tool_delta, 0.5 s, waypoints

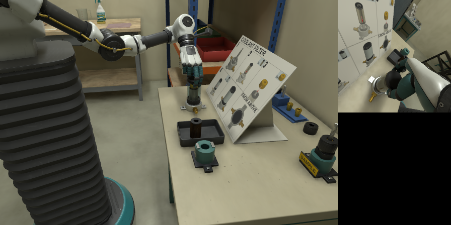R 95 362 848, 1 100 0, 23 0 -97, 52, tips 13 12 124, 24 79 126, 6 79 126, -10 43 56, -22 41 51. Base. Camera 491, -1 52 86, 100 2 0

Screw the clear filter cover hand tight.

R501500501500499419517t502493500i500509500m500510500r500497506l500498504 B500500500
